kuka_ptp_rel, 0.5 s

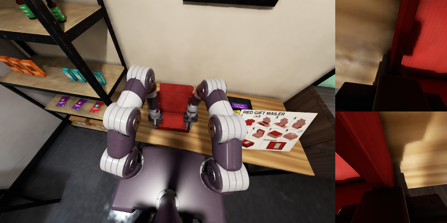R joints -12 52 24 83 7 45 6, 371 -104 21, -42 0 -91, -1 -100 0, 17. L joints -9 42 26 108 -2 5 11, 374 140 21, 0 0 -100, -1 -100 0, 13. Torso joints 740. Base. Camera 5 10 802, 53 7 -85, 12 -99 0

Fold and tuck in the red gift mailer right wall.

R: PTP_REL {A1 -3.01, A2 -20.90, A3 10.26, A4 20.11, A5 -1.51, A6 -32.19, A7 3.49}
R: GRIP(25.7)
L: PTP_REL {A1 0.33, A2 -0.97, A3 0.22, A4 0.98, A5 0.31, A6 -0.39, A7 -0.38}
L: GRIP(26.3)
SET_torso({t1 0.9})
SET_base({forward 0.3, left 0.0, turn_left 0.02})
